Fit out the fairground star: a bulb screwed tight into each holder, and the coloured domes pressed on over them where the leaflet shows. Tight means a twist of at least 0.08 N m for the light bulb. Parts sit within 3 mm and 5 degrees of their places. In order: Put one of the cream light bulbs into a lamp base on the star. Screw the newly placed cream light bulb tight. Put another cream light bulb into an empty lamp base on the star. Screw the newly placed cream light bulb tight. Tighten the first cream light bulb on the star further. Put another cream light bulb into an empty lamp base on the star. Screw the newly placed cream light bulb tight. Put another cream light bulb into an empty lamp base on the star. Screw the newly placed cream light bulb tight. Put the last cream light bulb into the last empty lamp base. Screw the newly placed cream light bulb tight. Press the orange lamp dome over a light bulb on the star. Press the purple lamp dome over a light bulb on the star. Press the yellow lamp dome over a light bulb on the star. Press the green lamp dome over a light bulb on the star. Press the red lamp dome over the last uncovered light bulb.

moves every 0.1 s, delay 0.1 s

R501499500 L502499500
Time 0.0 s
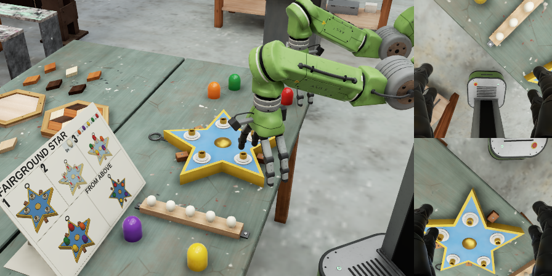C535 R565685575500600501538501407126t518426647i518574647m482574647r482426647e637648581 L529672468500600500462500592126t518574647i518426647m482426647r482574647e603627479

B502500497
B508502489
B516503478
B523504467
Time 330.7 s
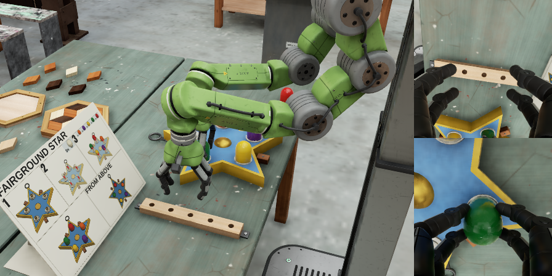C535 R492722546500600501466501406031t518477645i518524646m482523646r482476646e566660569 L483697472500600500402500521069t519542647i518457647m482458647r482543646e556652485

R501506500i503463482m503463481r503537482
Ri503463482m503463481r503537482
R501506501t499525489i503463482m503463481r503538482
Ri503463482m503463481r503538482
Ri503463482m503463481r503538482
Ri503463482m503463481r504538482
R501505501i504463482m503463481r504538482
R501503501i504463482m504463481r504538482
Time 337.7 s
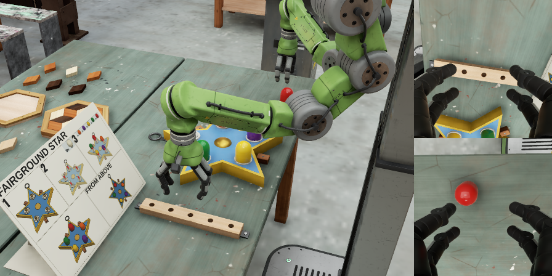C535 R572708649500600500466500406069t519457647i518542646m482542646r482458647e600663580 L483697472500600500402500521069t519542647i518457647m482458647r482543646e556652485

R513530517
R507532510
R502531504
R501528500
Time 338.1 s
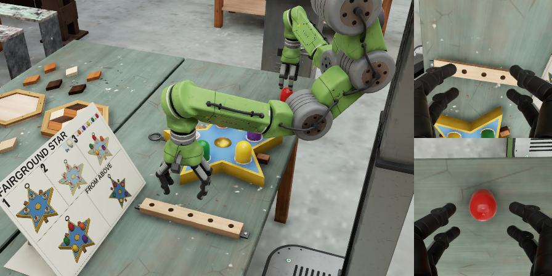C535 R576722654500600500466500406069t519457647i518542646m482542647r482458647e600665582 L483697472500600500402500521069t519542647i518457647m482458647r482543646e556652485

R501524499
R501519499
R500514499
R500509499
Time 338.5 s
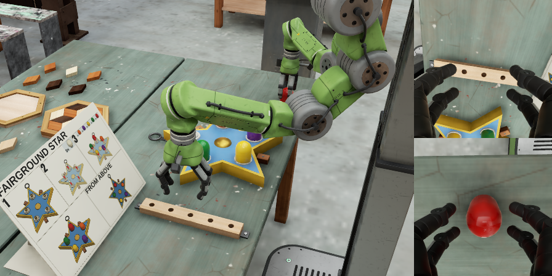C535 R576731654500600500466500406069t519457647i518542646m482542646r482458647e600666582 L483697472500600500402500521069t519542647i518457647m482458647r482543646e556652485

R501505500
R501502500
hold
hold
hold
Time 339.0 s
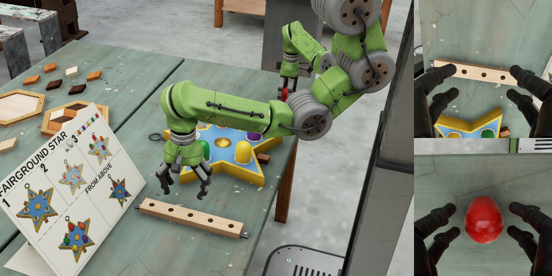C535 R576732654500600501466501406069t519457647i518542646m482542646r482458647e600667581 L483697472500600500402500521069t519542647i518457647m482458647r482543646e556652485

hold
R501500499
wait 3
Rt500505500i500495500m500495500r500505500
hold
Rt500505500i500495500m500495500r500505500
Rt500505500i500495500m500495500r500505500
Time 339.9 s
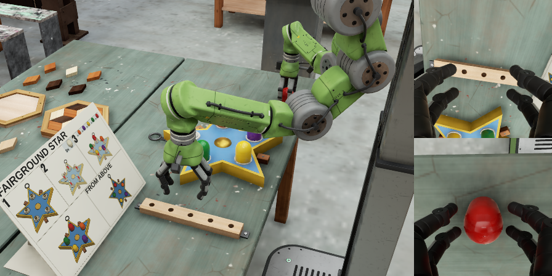C535 R576732654500600501466501406061t519462647i518538646m482538647r482462647e600667581 L483697472500600500402500521069t519542647i518457647m482458647r482543646e556652485

Rt500505500i500495500m500495500r500505500
Rt500505500i500495500m500495500r500505500
Rt500505500i500495500m500495500r500505500
Rt500506500i500495500m500495500r500505500
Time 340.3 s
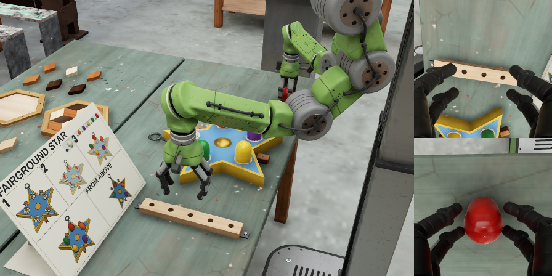C535 R576732654500600501466501406050t519468647i518533647m482533647r482468647e600667581 L483697472500600500402500521069t519542647i518457647m482458647r482543646e556652485

Rt500506500i500495500m500495500r500505500
Rt500506500i500495500m500495500r500505500
Rt500506500i500495500m500495500r500506500
Rt500506500i500495500m500495500r500506500
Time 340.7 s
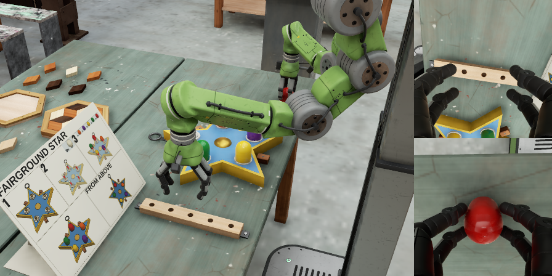C535 R576732654500600501466501406038t519474647i518528647m482528647r482472647e600667581 L483697472500600500402500521069t519542647i518457647m482458647r482543646e556652485

Rt500501500i500495500m500499500r500506500
Rt500506498i500493498m500492498r500508498
Rt500517494i500477492m500476492r500522492
Rt500527488i500464483m500463483r500535482
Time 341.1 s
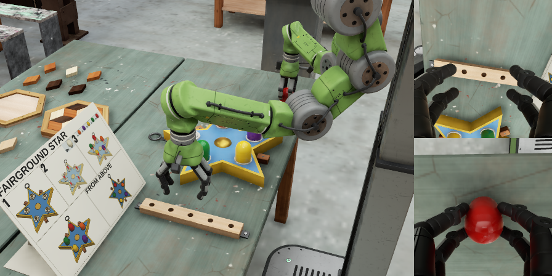C535 R576732654500600501466501406033t519477647i518526646m482526647r482476647e600667581 L483697472500600500402500521069t519542647i518457647m482458647r482543646e556652485

Rt499529486i500460480m500460480r500539479
Ri500461481
Rt499527487r500537481
Rm500461481
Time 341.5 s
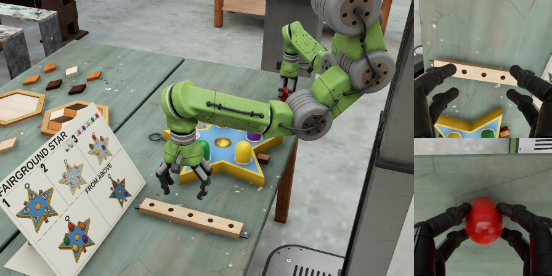C535 R576732654500600501466501406031t519478646i518525646m482525646r482478646e600667581 L483697472500600500402500521069t519542647i518457647m482458647r482543646e556652485

Rt499527488
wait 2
R501498499
R501497499
R500494499
R500491500
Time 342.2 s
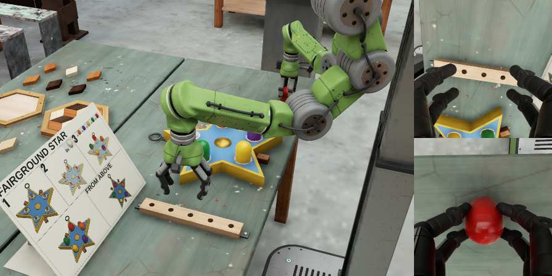C535 R576731654500600501466501406031t519478646i518525646m482525646r482478646e600666581 L483697472500600500402500521069t519542647i518457647m482458647r482543646e556652485

R501488500
R501486499
R501484499
R501480500
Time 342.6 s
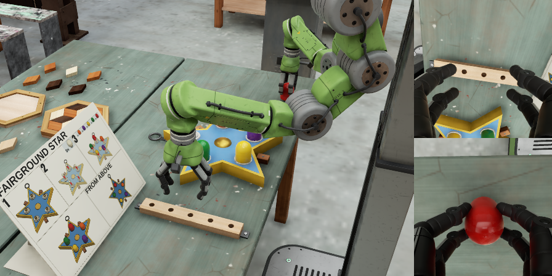C535 R576725654500600501466501406031t519478646i518525646m482525646r482478646e600666581 L483697472500600500402500521069t519542647i518457647m482458647r482543646e556652485

R500477499
R499474499
R497473497
R495470495
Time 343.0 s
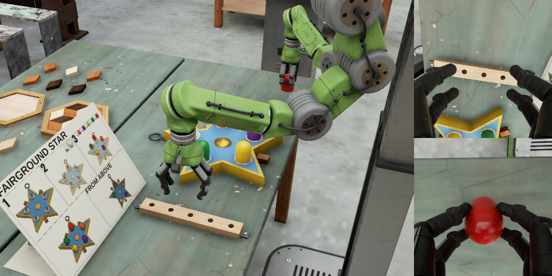C535 R575714653500600501466501406031t519478646i518525646m482525646r482478646e600664582 L483697472500600500402500521069t519542647i518457647m482458647r482543646e556652485

R490469491
R485469488
R480474482
R475480478e501489496
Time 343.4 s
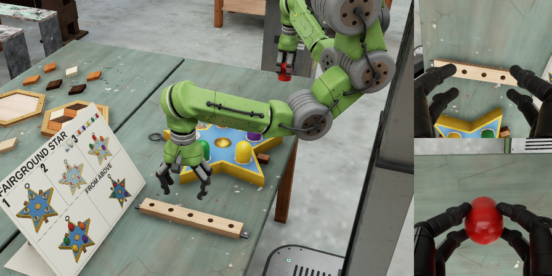C535 R567700646500600502466501406031t519478646i518525646m482525646r482478646e600661581 L483697472500600500402500521069t519542647i518457647m482458647r482543646e556652485

R472488476
R471495475e503491496
R470499474
R469500473
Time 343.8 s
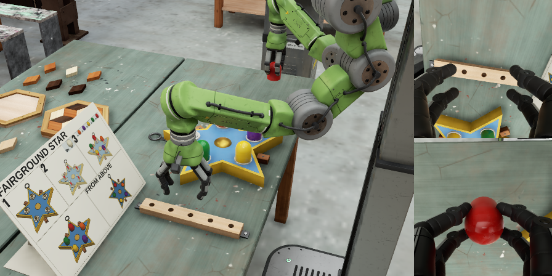C535 R555698637501600501466502406031t519478646i518525646m482525646r482478646e601658580 L482697472500600500402500521069t519542647i518457647m482458647r482543646e556651485

R469500474
R469500475
R469500475
R470500474e493497504
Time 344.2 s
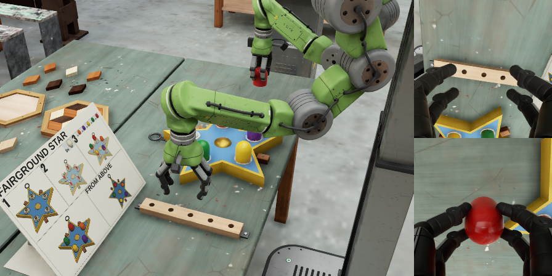C535 R541698626501600501466502406031t519478646i518525646m482525646r482478646e599659581 L482697472500600500402500521069t519542647i518457647m482458647r482543646e556651485

R470499474
R469498473
R469499474
R469499474
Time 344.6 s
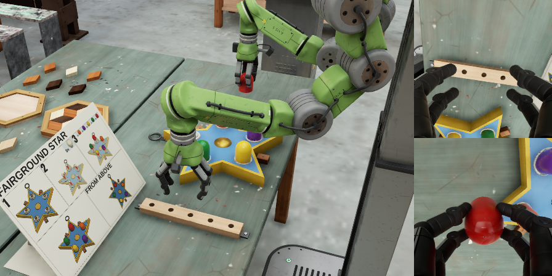C535 R526698613501600502466502406031t519478646i518525646m482525646r482478646e593658583 L483697472500600500402500521069t519542647i518457647m482458647r482543646e556651485

R469499475i501461480m501461480r501536482
R469499475
R470499475
R469499476
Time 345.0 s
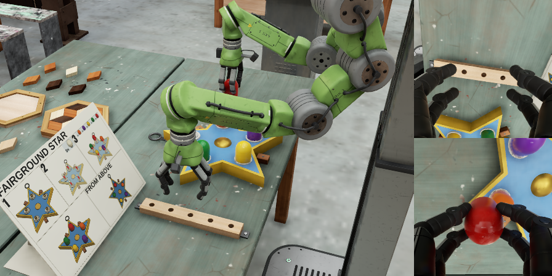C535 R514698603501600501466502406030t519478646i518525646m482525646r482478646e584658584 L482697472500600500402500521069t519542647i518457647m482458647r482543646e556651485

R469499475
R469499474
R469500475
R469500475i501461481m501461481r501537482
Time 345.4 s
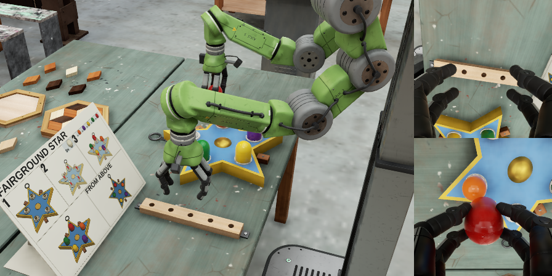C535 R499698591501600501466501406030t519478646i518525646m482525646r482478646e572657583 L482697472500600500402500521069t519542647i518457647m482458647r482543646e556651485

R470501476
R472503477
R475508479
R480512483
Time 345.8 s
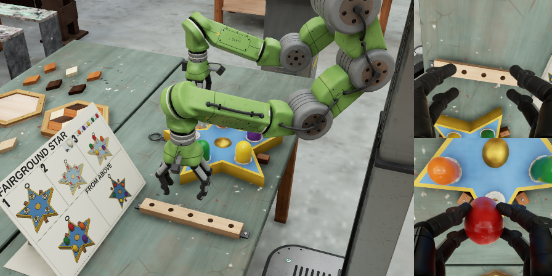C535 R486701580501600501466502406030t520478646i518525646m482525646r482478646e561654580 L482697472500600500402500521069t519542647i518457647m482458647r482543646e556651485

R489518491i501461481m501461481r501537482
R497523497i501461481m501461481r501537482
R501523500i501461481m501461481r501537482
R502520502i501461481m501461481r501537482
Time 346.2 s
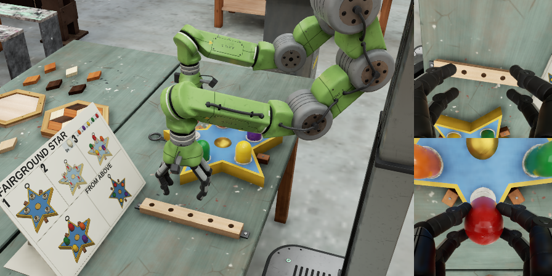C535 R483710578501600501466501406030t520478646i518525646m482525646r482478646e559655579 L482697472500600500402500521069t519542647i518457647m482458647r482543646e556651485

R502517502i501461481m501461481r501537482
R501515501t498526488i501461481m501461481r501537482
R501511501i501461481m501461481r501537482
R501508501i501461481m501461481r501537482
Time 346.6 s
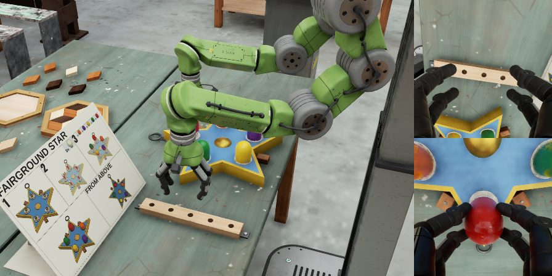C535 R483716578501600501466501406030t519478646i518524646m482525646r482478646e560656579 L482697472500600500402500521069t519542647i518457647m482458647r482543646e556651485

R501505501i501461481m501461481r501536482
R502503500i501461481m501461481r502536482
Ri501461481m502461481r502536482
Ri502461481m502461481r502537482
